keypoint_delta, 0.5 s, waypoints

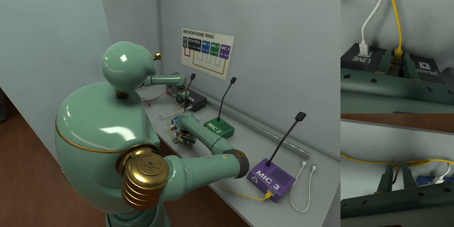R 88 673 600, 11 98 18, -85 0 53, 22. L 90 662 1013, 15 98 10, -62 1 79, 27. Base. Camera 1507, -1 60 80, 100 2 0

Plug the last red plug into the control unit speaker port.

R501463500497502487490502492 L434455522516504483489498459 B500500500
